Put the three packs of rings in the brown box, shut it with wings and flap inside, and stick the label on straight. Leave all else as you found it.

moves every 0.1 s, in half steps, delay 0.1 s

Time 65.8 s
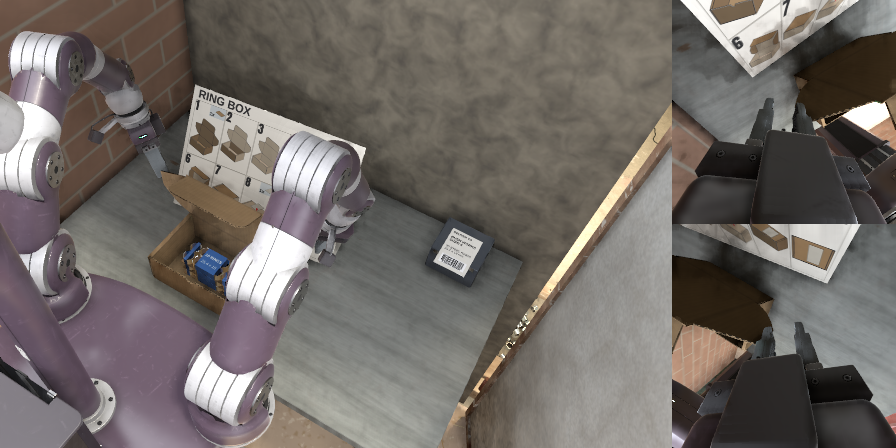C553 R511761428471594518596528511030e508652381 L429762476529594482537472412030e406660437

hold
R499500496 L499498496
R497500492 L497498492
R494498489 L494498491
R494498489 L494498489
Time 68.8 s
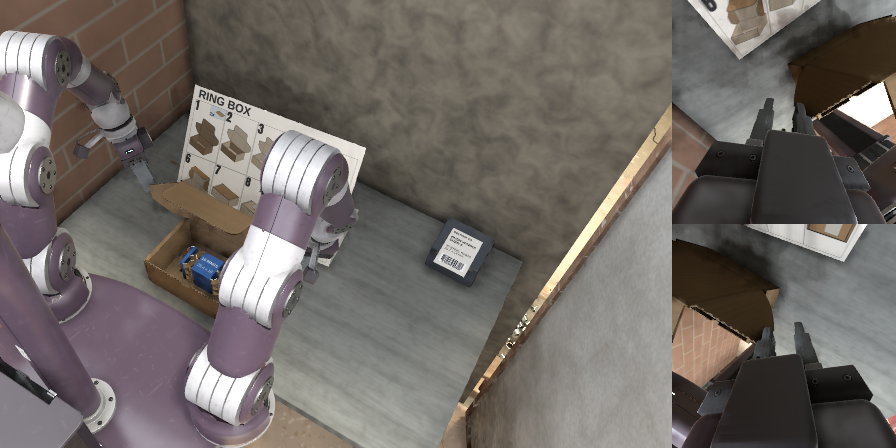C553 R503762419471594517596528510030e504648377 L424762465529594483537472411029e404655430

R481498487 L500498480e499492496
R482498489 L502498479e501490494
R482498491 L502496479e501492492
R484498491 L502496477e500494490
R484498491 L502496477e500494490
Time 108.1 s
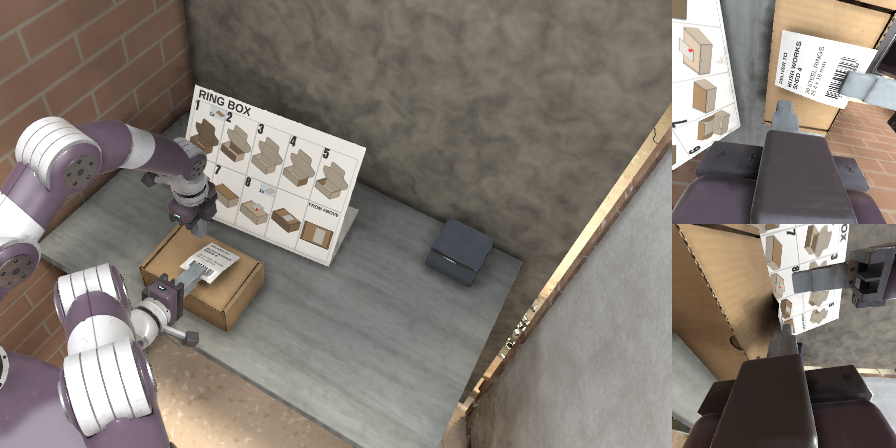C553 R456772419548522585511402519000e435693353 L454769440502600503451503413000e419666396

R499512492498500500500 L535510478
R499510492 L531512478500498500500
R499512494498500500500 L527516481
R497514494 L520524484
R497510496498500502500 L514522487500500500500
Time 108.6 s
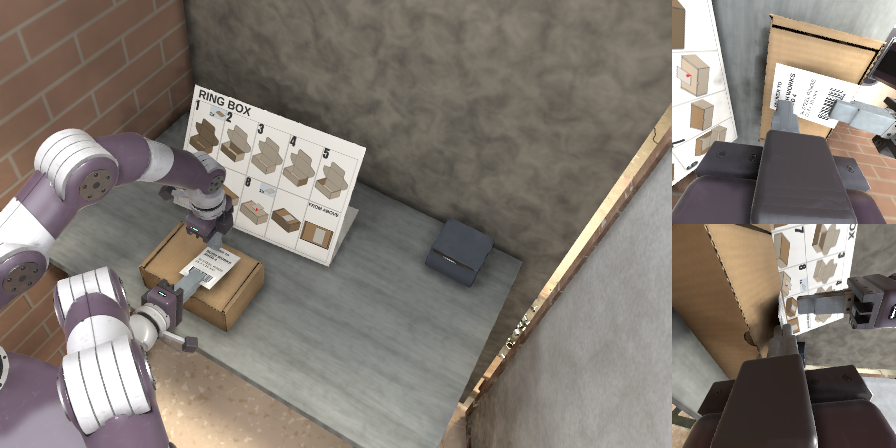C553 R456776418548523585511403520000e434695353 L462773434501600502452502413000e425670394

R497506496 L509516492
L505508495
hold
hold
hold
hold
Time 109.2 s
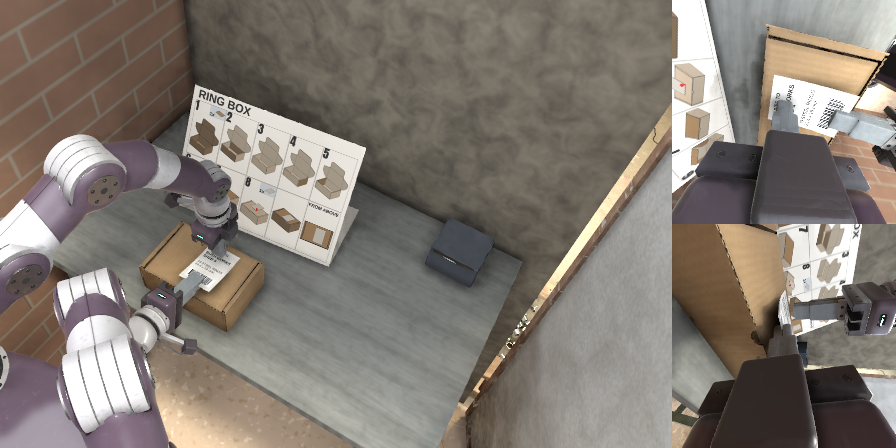C553 R455777417547524585512403521000e433696354 L464776433501600502452502413000e427673394

hold
L501498496
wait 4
L500502498
L500504498
L502504498
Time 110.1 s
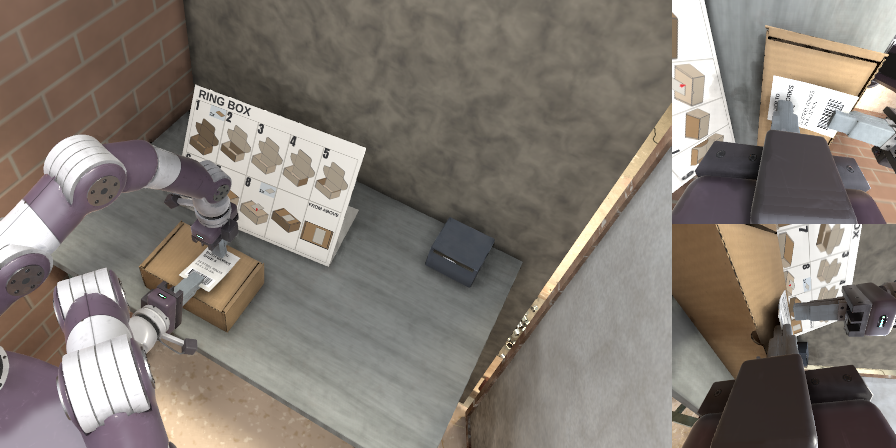C553 R455777417547524585512403521000e433696354 L464776433501600502452502413000e427673394

L502504498
L500506498
L500506498
L499504496
L499504496
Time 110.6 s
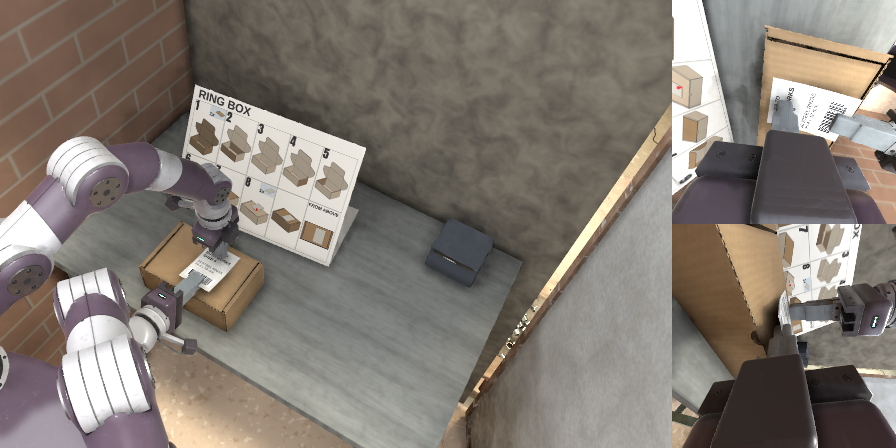C553 R455777417547524585512403521000e433696354 L464778433501600502452502413000e428674395

L500504498
L500504498
L502504500
L502504498
L500504498
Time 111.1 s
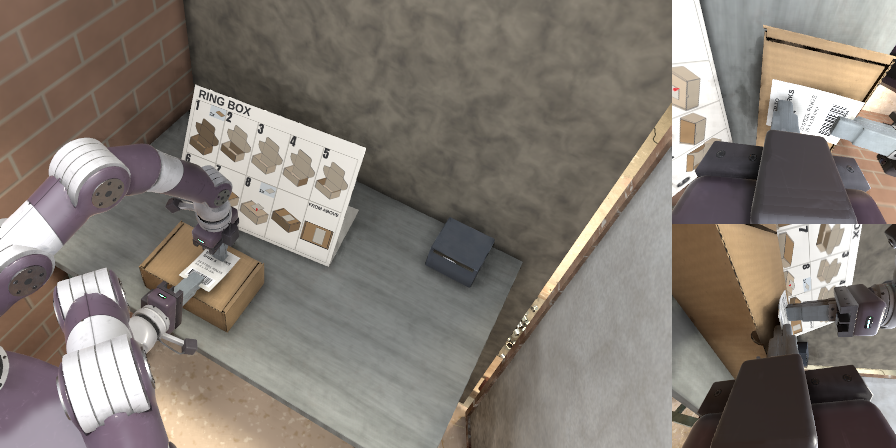C553 R455777417547524585512403521000e433696354 L465780433501600502452502413000e428675395

L500504498
L500506498
L500508498
L500498498
hold
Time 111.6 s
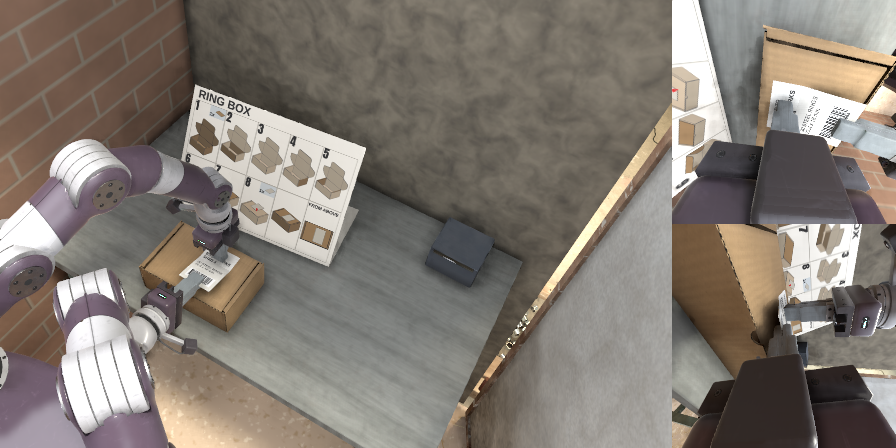C553 R455777417548524585512403521000e433696354 L465781433501600502452502412000e428676395

hold
hold
hold
hold
R500498500 L500500498
hold
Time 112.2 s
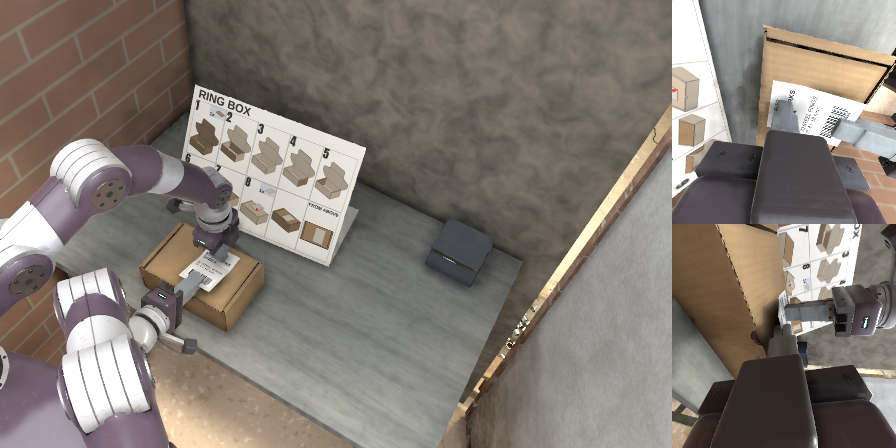C553 R455777417547524585512403521000e433696354 L465781433501600502452502413000e428676395

R500496500 L500502498
R500496500500500500514 L500504498
R500494500500500500513
R500494500
hold
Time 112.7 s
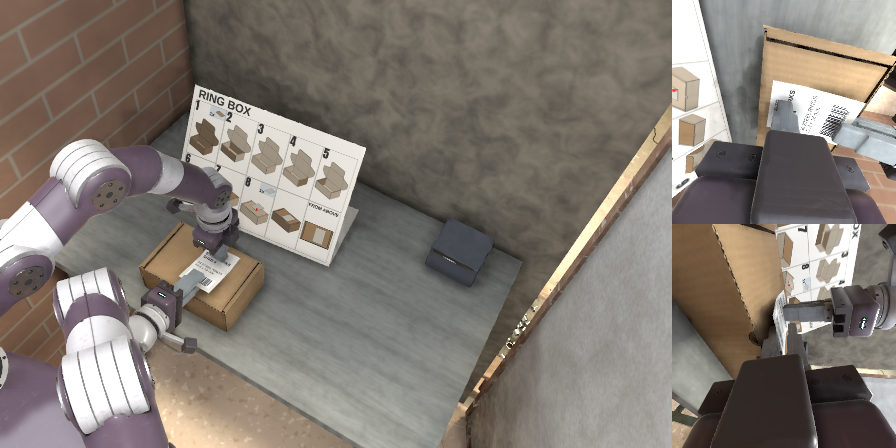C553 R455777418548524584512403521013e433696354 L465781433501600502452502413000e428676395

R500496498
R497496496
R497498494
R494498489
R493498485
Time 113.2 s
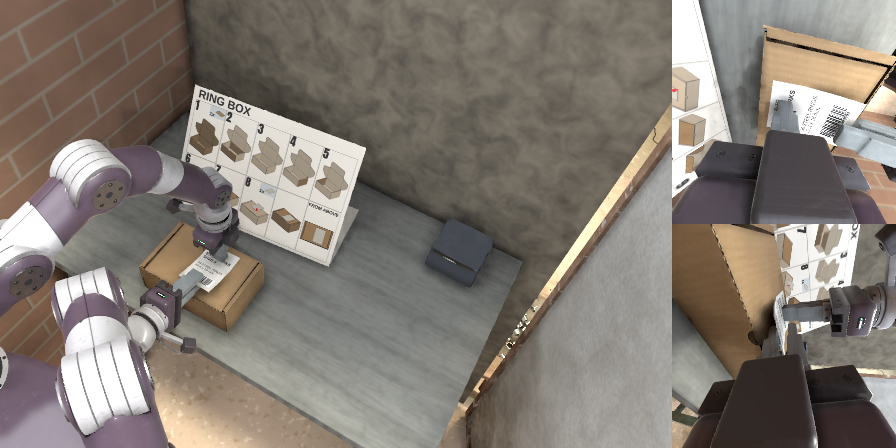C553 R455776417548524584512403521013e433695353 L465781433501600502452502413000e428676395

R491498481
R491498481
R491498481
R491498481
R491496481
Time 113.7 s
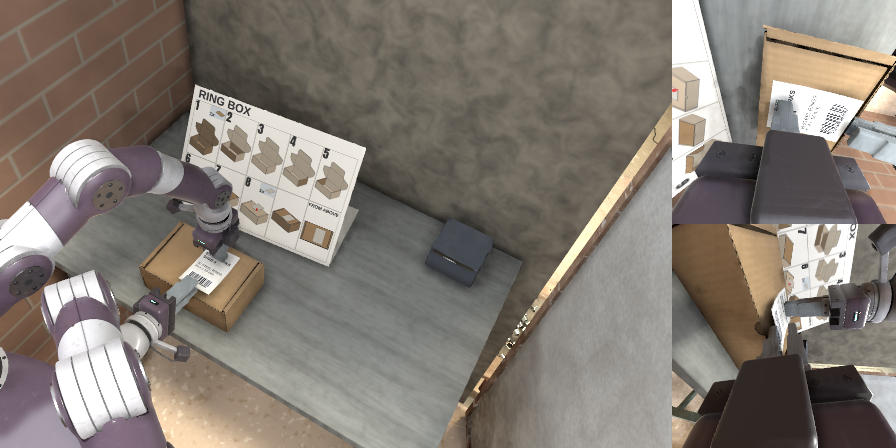C553 R452776412548524585512403521013e431694351 L465781433501600502452502413000e428676395

R491496483
R491498483
R491498483
R494498487
R497498492
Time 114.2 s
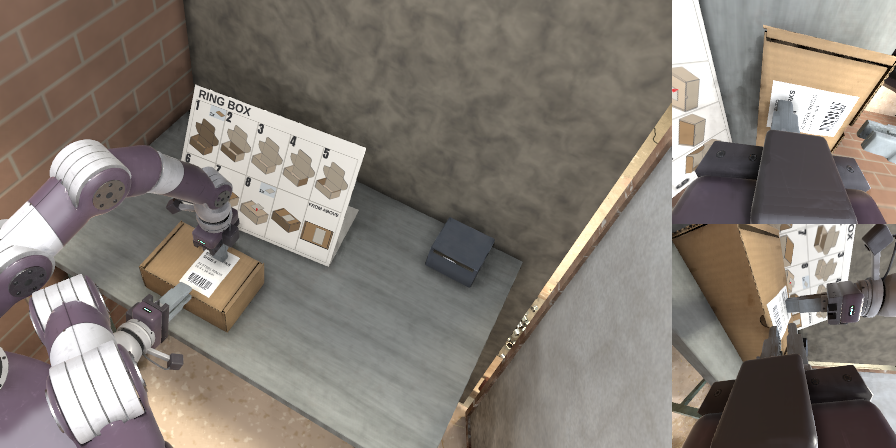C553 R450775408548524584512403521013e428694349 L465781433501600502452502413000e428676395

R499498496
hold
R500498498
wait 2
R508494499498500500500
R518488499496500503500
R533482500494500503500
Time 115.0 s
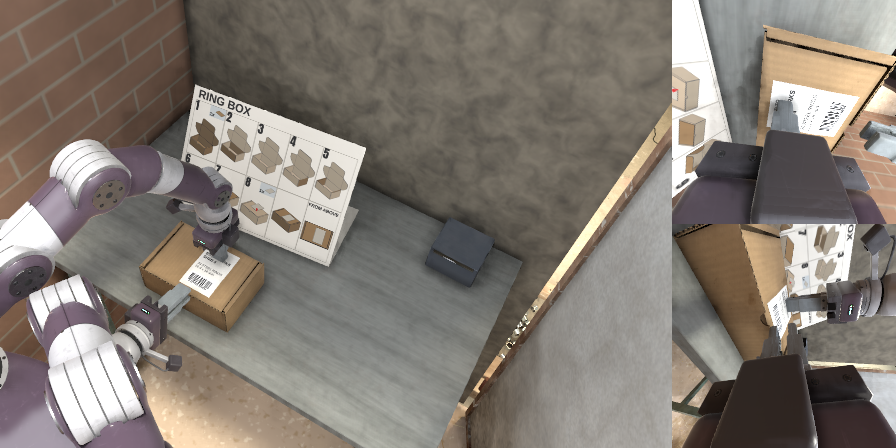C553 R450775408548525584512403522013e428693349 L465781433501600502452502413000e428676395

R547478500492500503500
R558480496494498503500
R563484489494498503500
R563488487494498503500
R562490485496500503500
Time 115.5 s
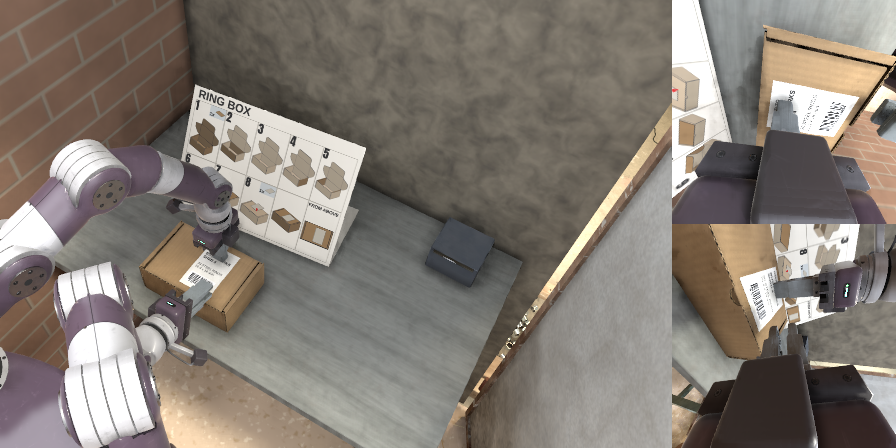C553 R461771408546530583514405527013e439685350 L465781433501600502452502413000e428676395

R560490485496500503500
R560490485496498503500
R560492485496498503500
R562490485496498503510
R562486483496498501500
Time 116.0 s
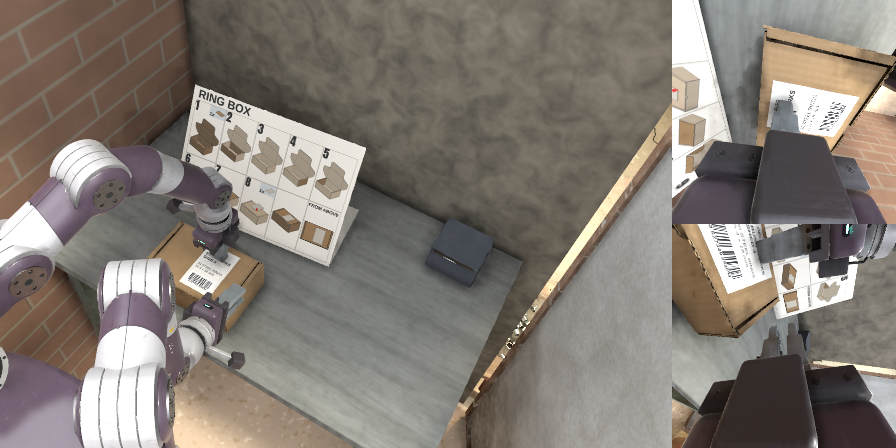C553 R479768404543536583517407531013e454679349 L465781433501600502452502413000e428676395

R559484477496500501511
R556484474498500500500
R557482476498500500512
R559482475
R559482475498500500511
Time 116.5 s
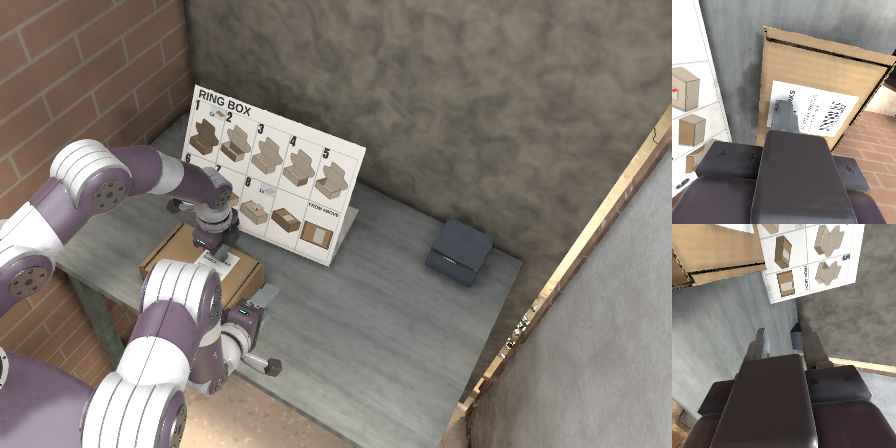C553 R495765399542539582517408534046e469674345 L465781433501600502452502413000e428676395

R559480475
R559482475498498500511
R557482476
R557482476498500502512
R559482475498500502500
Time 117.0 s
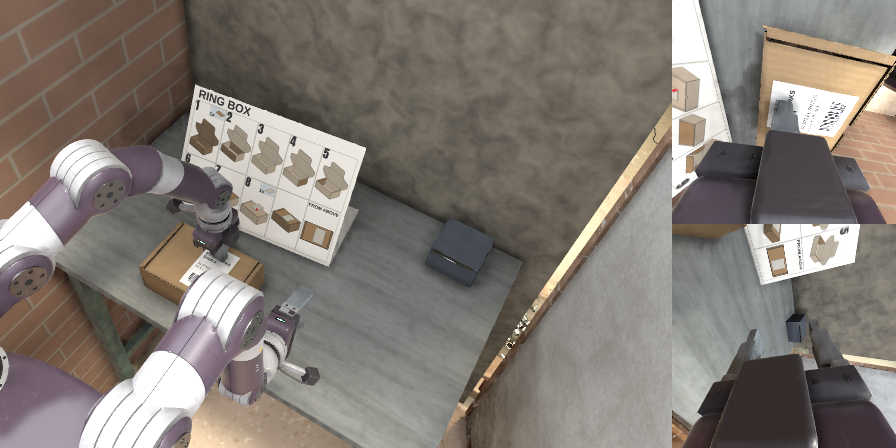C553 R510760392540540582517408536068e482669337 L465781433501600502452502413000e428676395

R559484475498498500510
R557484478
R553486478498500500504
R538488485
R523492490
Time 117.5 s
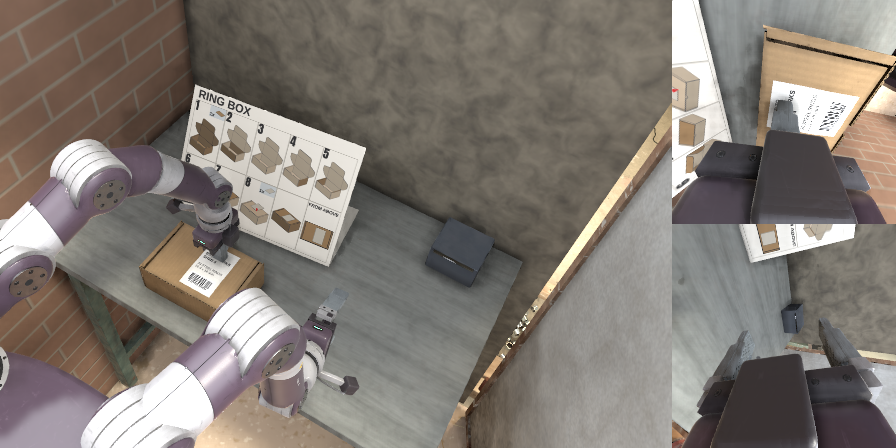C553 R526756386539542582518409538094e492665328 L465781433501600502452502413000e428676395

R509494496
hold
R500498500
hold
hold
R498498498 L500500498498502500500
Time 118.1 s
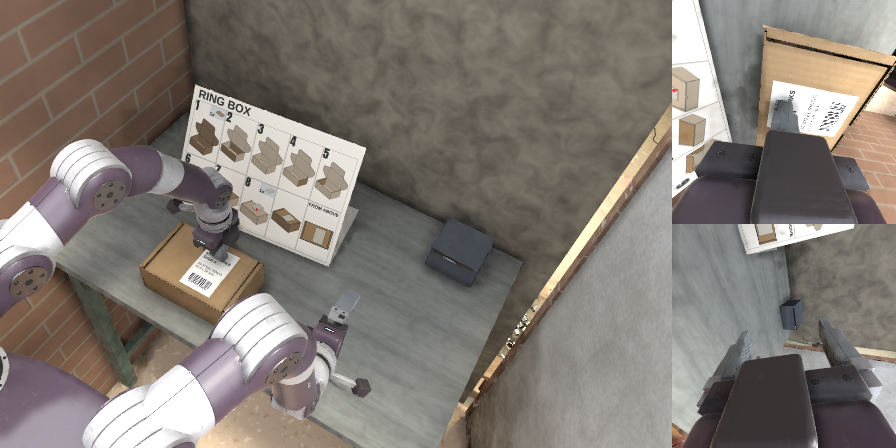C553 R529755385539542582518409538094e493664326 L465781433501600502452502413000e428676395

L497496496
L493490493498500500500
L490486490498500502500
L487488484
L486494476498500500500
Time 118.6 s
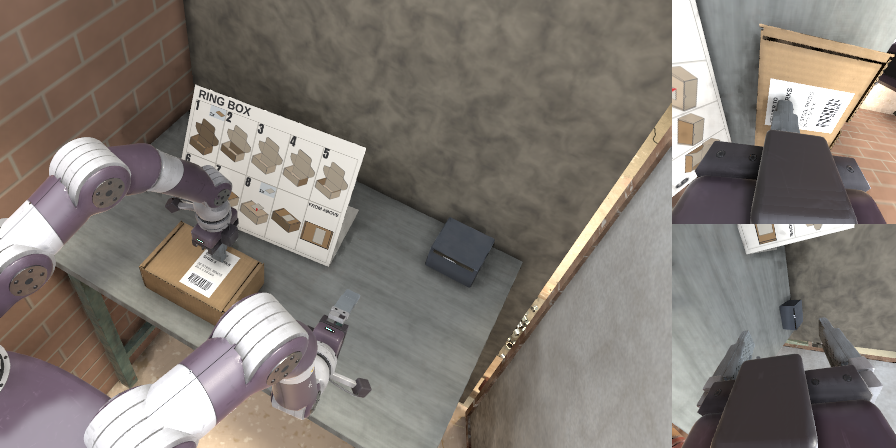C553 R529755385539542582518409538094e493664326 L464779432500600500451500413000e428675395

L485498474
L486498476
L486502478
L489506482
L492508489
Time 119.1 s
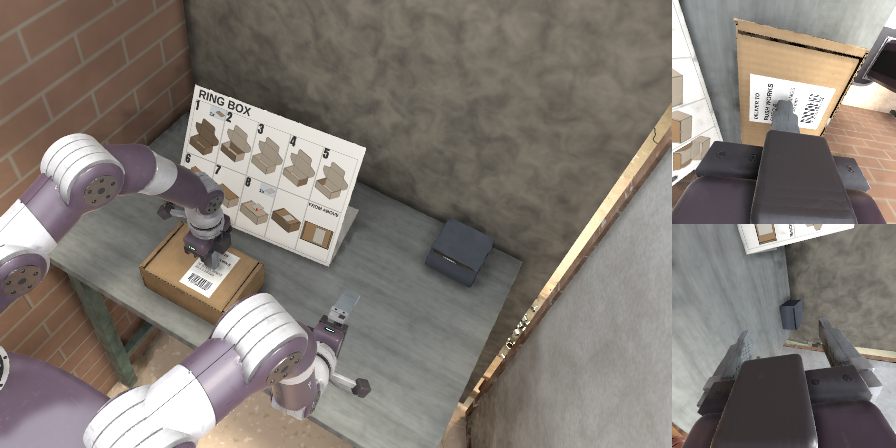C553 R529755385539542582518409538094e493664326 L461779426500600500451500413000e427671393

L495506495
hold
hold
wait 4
L496500499
hold
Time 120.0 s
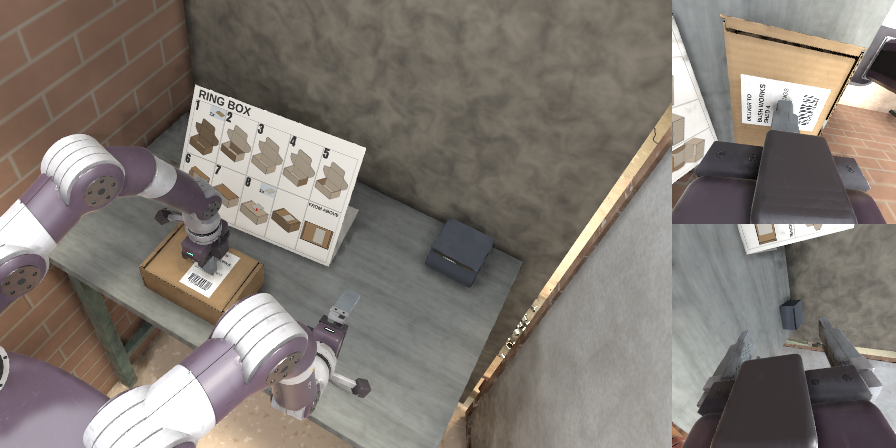C553 R529755385539542582518409538094e493664326 L460781425500600500451499413000e427671393

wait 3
L498500500
L498502500
L498504498
L498506498
hold
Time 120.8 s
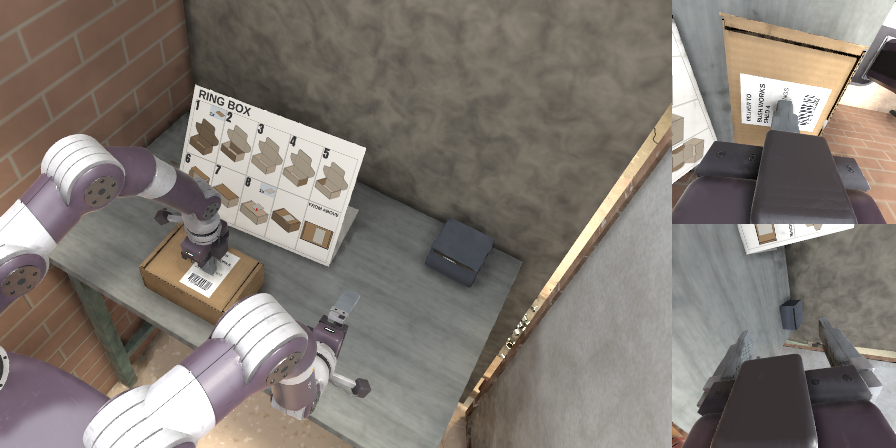C553 R529755385539542582518409538094e493664326 L459781425500600500451500413000e427671393

L498504498
hold
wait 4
L498500498
L497496496
L497490492
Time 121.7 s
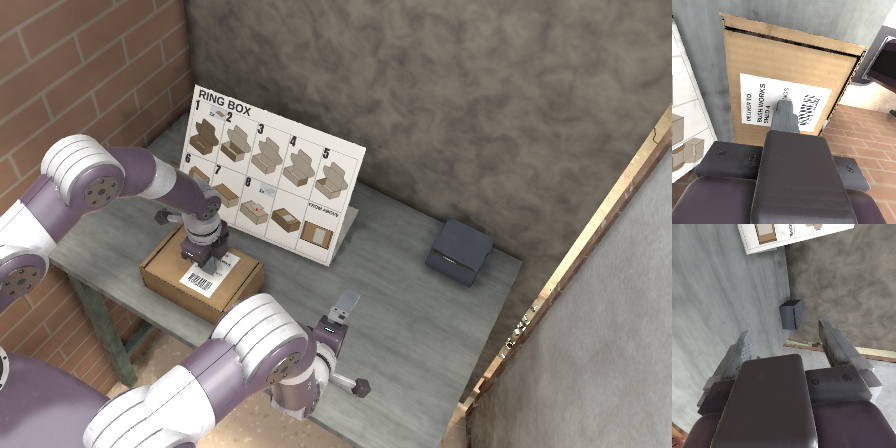C553 R529755385539542582518409538094e493664326 L459781425500600500451500413000e427671393

L494486491
L491490485
L488496480
L486498478
L486498478
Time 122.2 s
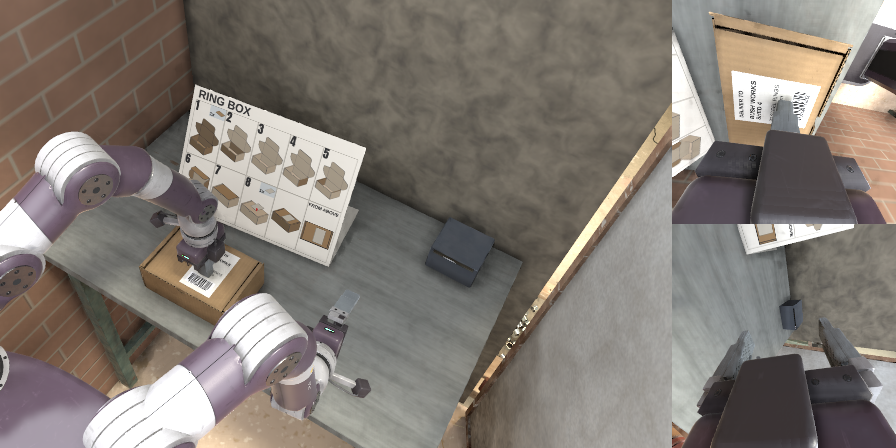C553 R529755385539542582518409538094e493664326 L458779422500600500451500413000e426668391

L486496478
L488496480
L489502482
L492508487
L493510493
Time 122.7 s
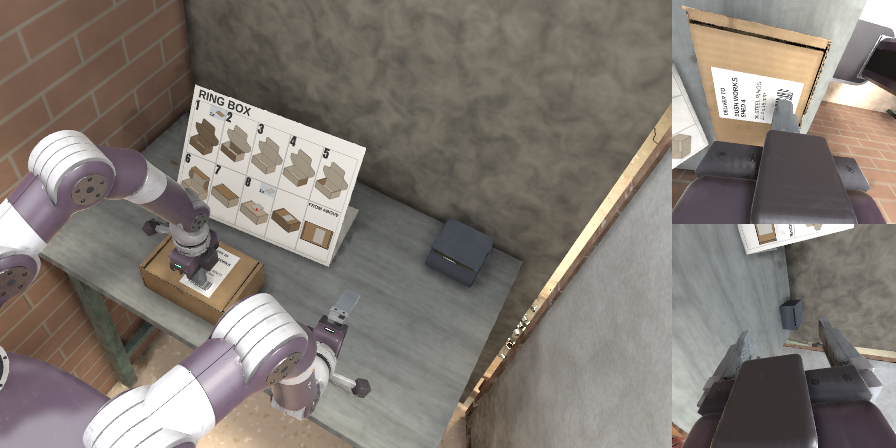C553 R529755385539542582518409538094e493664326 L455780416500600500451500413000e426665389

L495508497
hold
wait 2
L498500498
L498502498
L498502498
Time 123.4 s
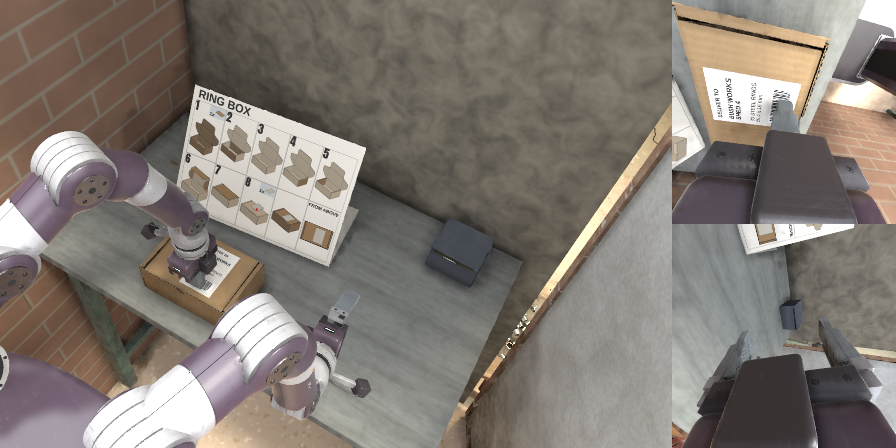C553 R529755385539542582518409538094e493664326 L455781416500600500451500413000e426666389

L498504500
hold
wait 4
L498502500
hold
hold
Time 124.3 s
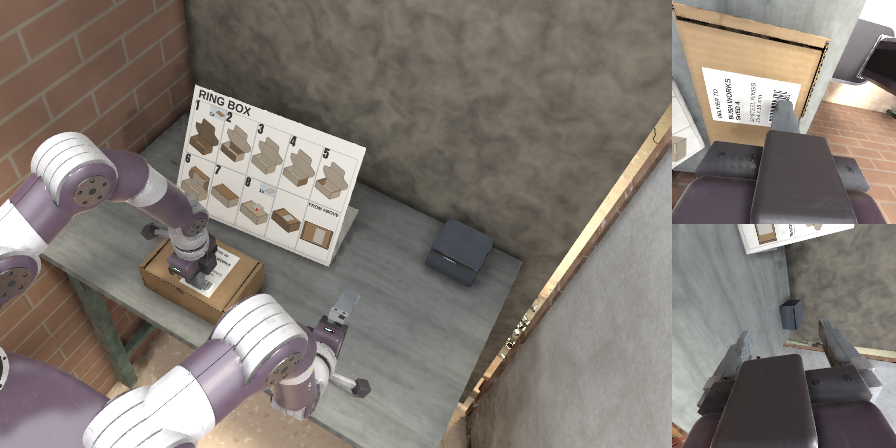C553 R529755385539542582518409538094e493664326 L455781416500600499451499413000e426666389

L500500500502500500514
L500496500504500497520
L503490504506500497500
L505482503506500497513
L509484504504500497500
L514492508502500498513
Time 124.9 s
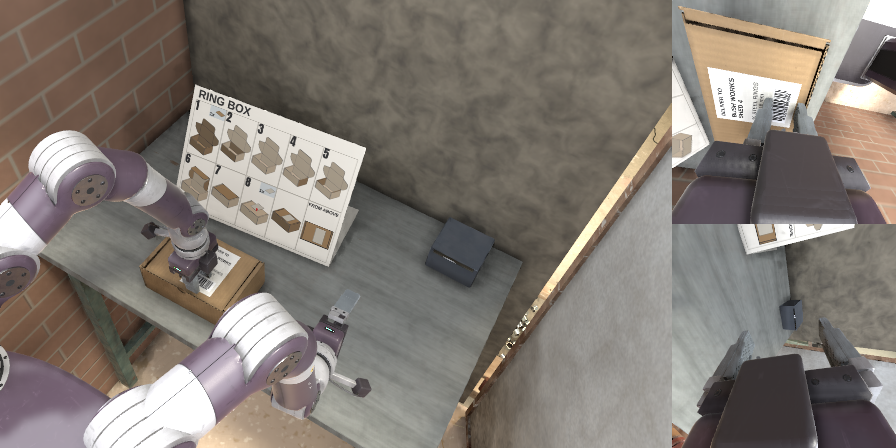C553 R529755385539542582518409538094e493664326 L455780416501600503451503413033e426665388

L516496511
L519498513502500500512
L518498511
L518498511500500500513
L518496511
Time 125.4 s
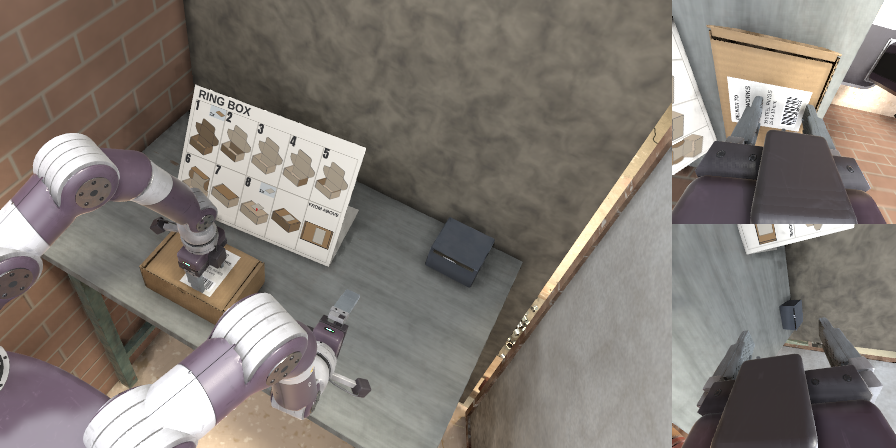C553 R529755385539542582518409538094e493664326 L460779419502600504451504413058e427666388

L516498509500500500503
L514504508
L507510505
L502510500
L500506498
